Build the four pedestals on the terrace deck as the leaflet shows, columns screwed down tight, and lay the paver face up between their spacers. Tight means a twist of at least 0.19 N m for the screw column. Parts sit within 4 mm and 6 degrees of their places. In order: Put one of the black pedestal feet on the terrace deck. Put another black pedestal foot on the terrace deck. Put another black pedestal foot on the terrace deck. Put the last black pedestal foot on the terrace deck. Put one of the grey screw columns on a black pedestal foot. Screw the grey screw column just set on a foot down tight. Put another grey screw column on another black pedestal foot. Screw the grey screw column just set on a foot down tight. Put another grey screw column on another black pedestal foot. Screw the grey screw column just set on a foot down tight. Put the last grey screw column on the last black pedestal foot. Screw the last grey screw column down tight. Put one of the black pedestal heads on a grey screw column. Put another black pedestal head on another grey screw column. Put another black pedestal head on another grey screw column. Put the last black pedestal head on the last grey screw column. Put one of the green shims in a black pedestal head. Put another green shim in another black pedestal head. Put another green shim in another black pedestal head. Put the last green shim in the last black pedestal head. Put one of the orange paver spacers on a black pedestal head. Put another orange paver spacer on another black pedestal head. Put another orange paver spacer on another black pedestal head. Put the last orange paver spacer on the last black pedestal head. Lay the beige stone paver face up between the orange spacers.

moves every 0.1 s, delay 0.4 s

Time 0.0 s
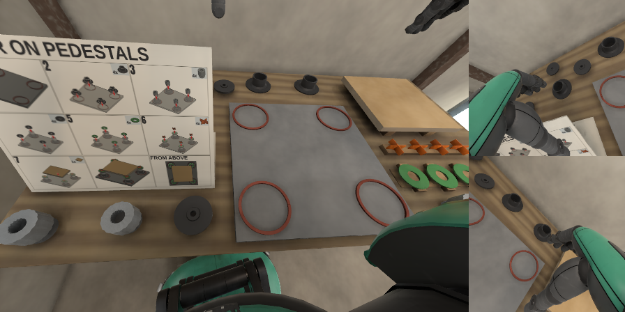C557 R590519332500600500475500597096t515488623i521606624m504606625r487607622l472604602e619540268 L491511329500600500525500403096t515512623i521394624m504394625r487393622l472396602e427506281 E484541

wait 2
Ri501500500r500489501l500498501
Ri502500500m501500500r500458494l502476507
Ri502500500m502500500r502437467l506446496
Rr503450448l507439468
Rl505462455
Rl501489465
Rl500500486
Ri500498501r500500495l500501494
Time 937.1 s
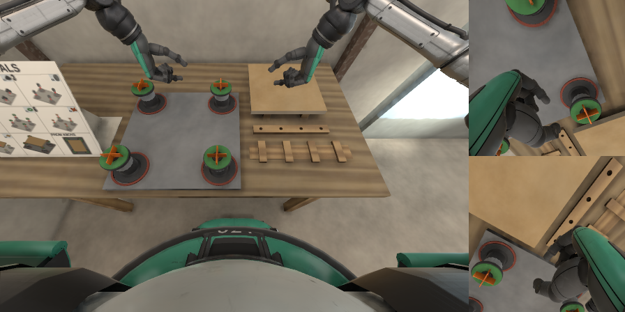C562 R531575366414550508550587495020t515523624i515571625m507543574r490540566l478539559e601537289 L456575372585551516550414509020t515478624i515428625m506457574r490460566l479461560e392529289 E500555

Re502518507 Le496517504
Re502518507 Le497518505
Re502517508 Le497518505
Re502518508 Le497519506
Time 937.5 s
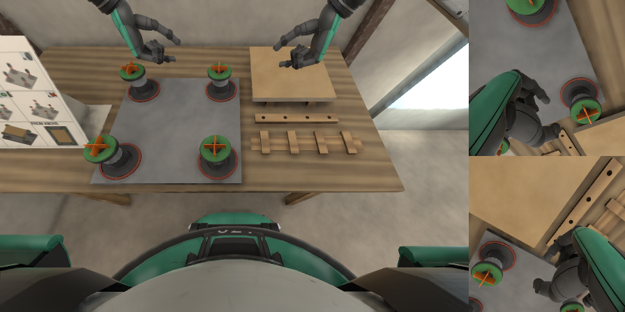C565 R531564361414550508550587495020t515523624i515571625m507543574r490540566l478539559e603533287 L456564367585551516550414509020t515478624i515428625m506457574r490460566l479461560e390525286 E500555

R500500500e501518509 L500500500e498519506
R500500500e500516508 L500500500e498516505
Re500513507 Le499513504
R500500499e500511506 Le499511504
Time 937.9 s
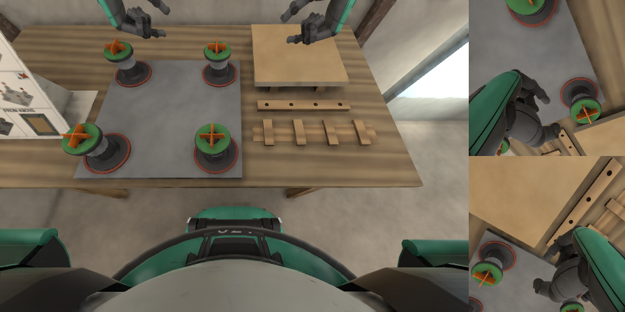C568 R530552356414550508550587495020t515523624i515571625m507543574r490540566l478539559e604529285 L456552362585551516550414509020t515478624i515428625m506457574r490460566l479461560e389521283 E500555

R500501499e500509505 L500501499e499510504
hold
Re499506503 L500501501e500506503
R500501500
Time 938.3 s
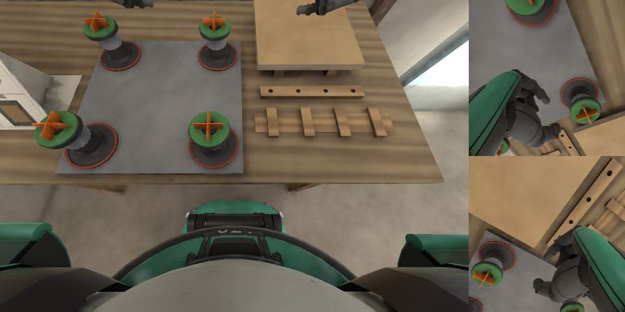C571 R530543352414550508550587495020t515523624i515571625m507543574r490540566l478539559e604527284 L456543358585551516550414509020t515478624i515428625m506457574r490460566l479461560e388519281 E500555

R500503500
hold
hold
hold
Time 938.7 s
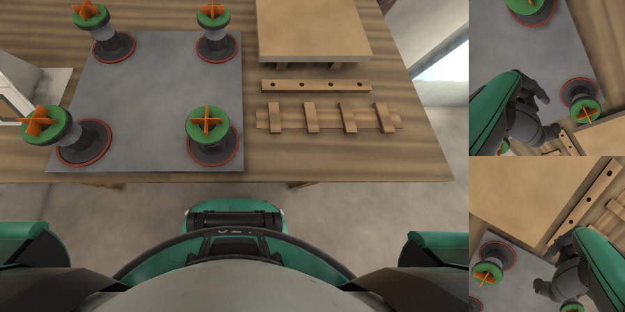C572 R530539350414550508550587496020t515523624i515571625m507543574r490540566l478539559e604525284 L456539356585551516550414509020t515478624i515428625m506457574r490460566l479461560e388518280 E500555

hold
B500499500
B501493499
B503482497
